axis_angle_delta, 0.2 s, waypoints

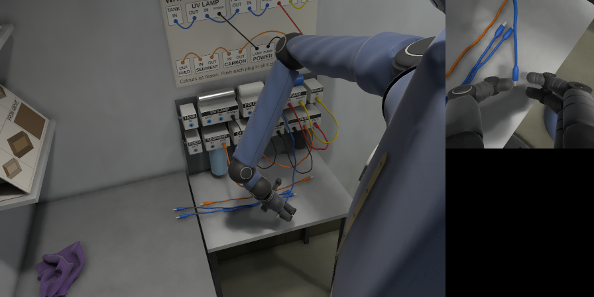R 457 -508 766, -14 -46 -88, -95 30 0, 22, tips 0 -23 159, 15 21 160, -15 22 160. Base. Camera 152 473 1883, 38 -70 -61, -91 -41 -9

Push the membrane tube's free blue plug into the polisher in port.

position: 0.0 -2.3 -1.5; rotation: 0.47 -0.88 0.10 0.3; gripper: 2.2; thumb: 0.0 0.0 0.0; index: 0.0 0.0 0.1; middle: 0.0 0.0 0.0
base: 0.0 0.0 0.0
